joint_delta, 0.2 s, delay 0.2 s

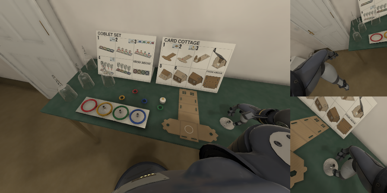R joints 80 140 -111 132 54 -32 37, 205 -537 57, 0 0 -100, 89 -46 0, 36, tips 15 21 124, 24 72 125, 6 72 125, -10 40 66, -21 39 60. L joints 2 72 47 116 82 -105 14, 379 478 315, 0 0 -100, -100 0 0, 96, tips 15 12 123, 21 -106 124, 4 -106 125, -13 -107 122, -28 -104 102. Torso joints 633. Base. Head -20 51. Camera 121 -26 558, 59 -21 -78, -34 -94 0

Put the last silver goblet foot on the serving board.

R504498495499494498503499t500500500i500500500m500500500r500500500l500500500
